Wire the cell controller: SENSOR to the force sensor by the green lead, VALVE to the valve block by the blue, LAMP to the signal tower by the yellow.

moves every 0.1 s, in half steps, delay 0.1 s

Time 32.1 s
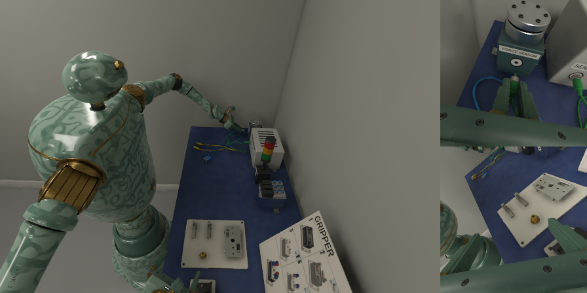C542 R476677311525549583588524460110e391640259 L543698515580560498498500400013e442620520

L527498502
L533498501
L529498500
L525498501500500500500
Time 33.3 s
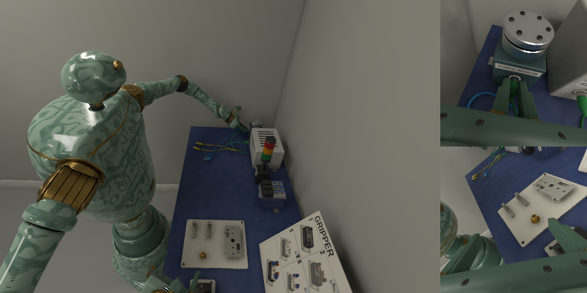C542 R476677311525549583588524460110e391641259 L551698515579562498497500400013e451620515

L496496501
L498496498
hold
hold
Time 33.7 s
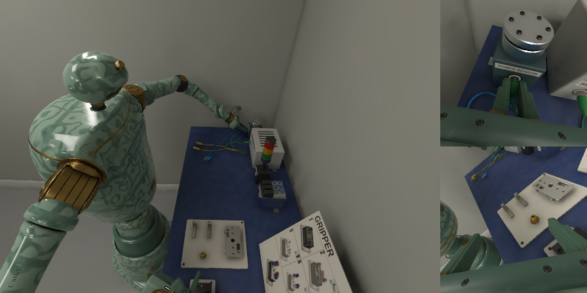C542 R476677311525549583588524460110e391641259 L551698515579561498498500400013e450620516

hold
hold
hold
hold
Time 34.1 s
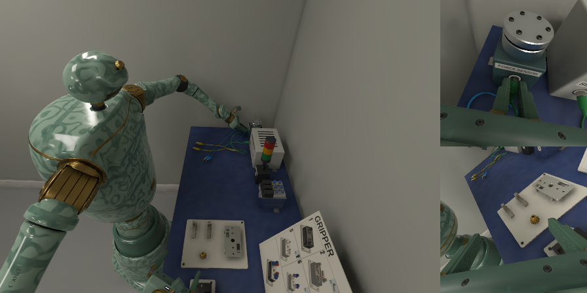C542 R476677311525549583588524460110e391640259 L551698515579561498498500400013e450620516

hold
hold
hold
hold
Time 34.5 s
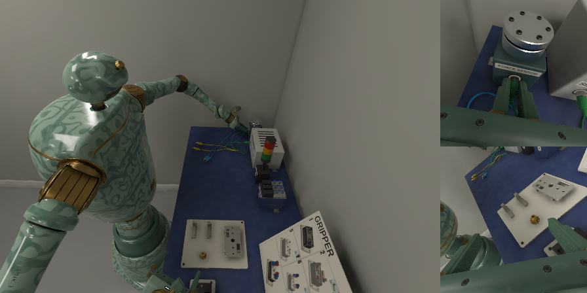C542 R476677311525549583588524460110e391640259 L551698515579561498498500400013e450620516

L496496501500500500517
hold
hold
hold
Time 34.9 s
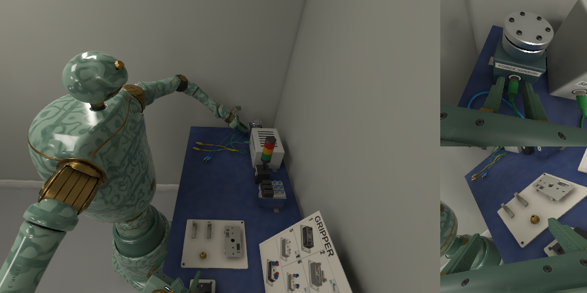C542 R476677311525549583588524460110e391640259 L551698516579561498498500400030e450619516

L498498500500500500519
L487486499
L473472498500502498500
L461466492500510498500
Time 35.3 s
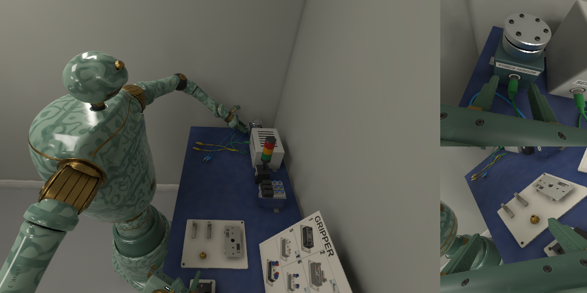C542 R476677311525549583588524460110e391641259 L549696515579561498498500400049e449618517

L457468482498518498500
L463480471497528497500
L470492463497536495500
L471498461497538495500
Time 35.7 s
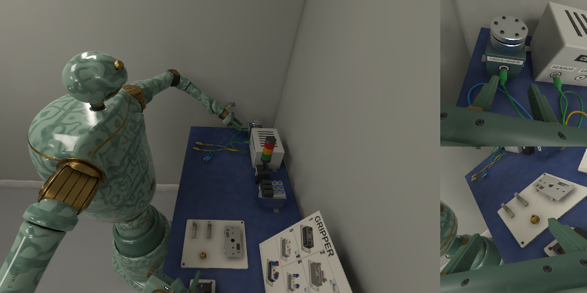C542 R476677311525549583588524460110e391640259 L541690511579559485482499402049e439615522

L471496461497540495500e479518507
L471496461497540495500
L471496461495540495500
L471498459495540495500
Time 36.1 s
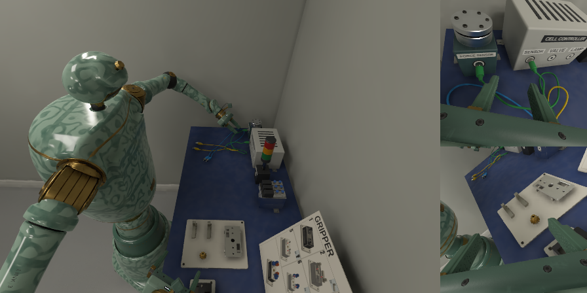C542 R476677311525549583588524460110e391641259 L534690501572555458452498413049e433619523

L471498459497538495500
L471498459497538495500
L469498462495540495500
L469498462495540495500
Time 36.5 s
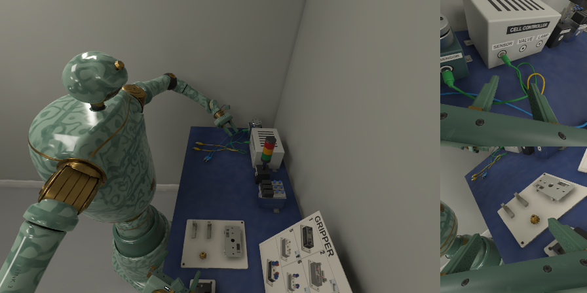C542 R476677311525549583588524460110e391641259 L528689492560551438428498430049e434621523

L467500462497538495500
L467500462497538497500
L468498464497538497500
L468498464499538496500
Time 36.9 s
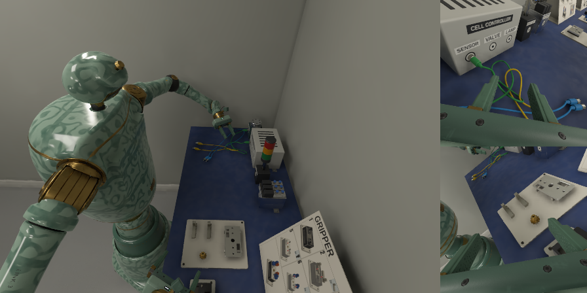C542 R476677311525549583588524460110e391641259 L521689484541547422412500453049e438623521

L468500464503538497500
L466502466506538499500
L466502464506540501500
L466500466506540501500
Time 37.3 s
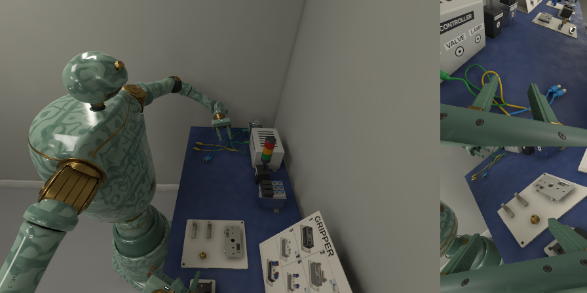C542 R476677311525549583588524460110e391641259 L513690477518549415402502480049e442623519

L466500466508538500500
L465502469508538500500e528490486
L465502469506540501500
L467500470506538499500
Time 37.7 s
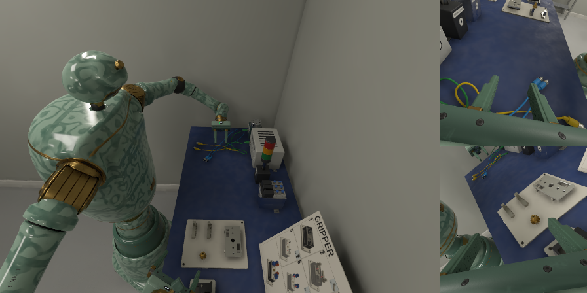C542 R476677311525549583588524460110e391640259 L506690470494554416400503509049e448622516

L467502470506538499500
L467500470506538501500
L467500470508538500500
L467500470508538498500
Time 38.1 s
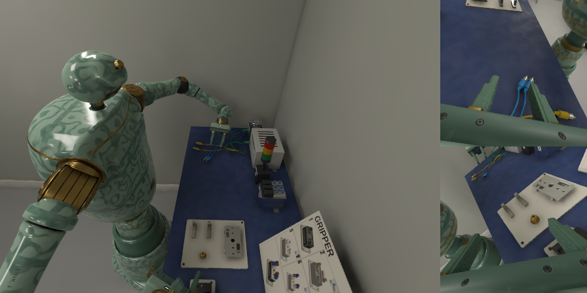C542 R476677311525549583588524460110e391640259 L500690464474557422406502533049e451621514

L468502472506538499500
L468512476506538501500
L473524479506536501500
L481530486504528499500
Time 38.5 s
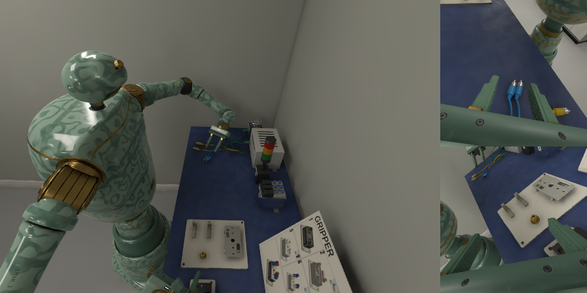C542 R476677311525549583588524460110e391640259 L493693458452561437421500561049e459621509

L488532492502520500500
L493520497500510500500
L498508498
hold
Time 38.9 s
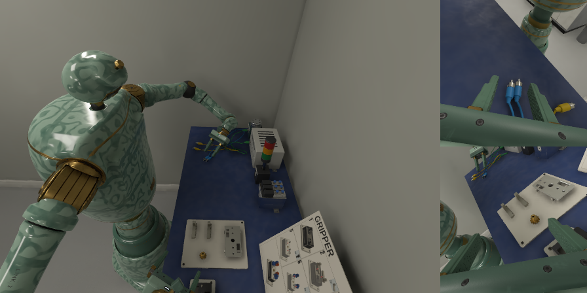C542 R476677311525549583588524460110e391640259 L491697457446561442427500568049e462623505

hold
L502500498492500491480
L505500493484500481500
L504502491479500476500
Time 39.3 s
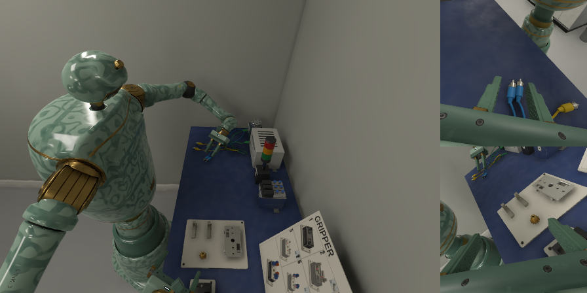C542 R476677311525549583588524460110e391640259 L491698456449561440427506568029e461623506

L504504491476498474500
L504504491476498474500e479506517
L504506491481500477500e484506512
L503514495489500488500e489516504
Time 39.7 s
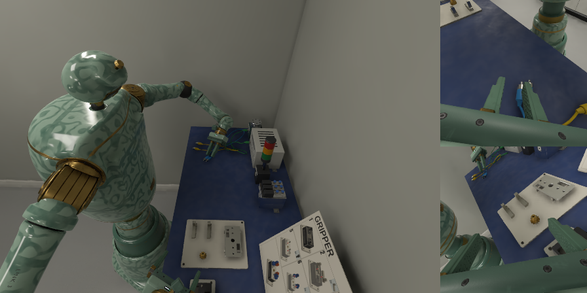C542 R476677311525549583588524460110e391640259 L492699454461559429430531564029e456625510

L498520500e492524500
L493514506e488518502
L490508510e487512505
L486508511e481512508
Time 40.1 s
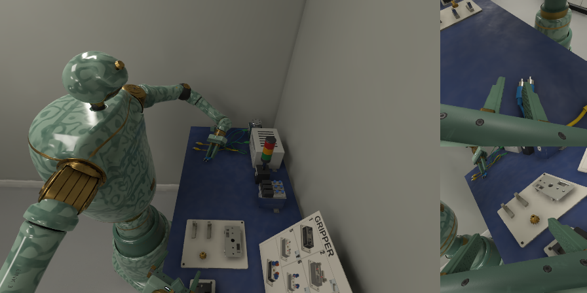C542 R476677311525549583588524460110e391640259 L492701455463558427431535563029e454629511

L484514514e479518508
L483518516e479518508
L483524516504500501500e485516505
L493526506512500510500
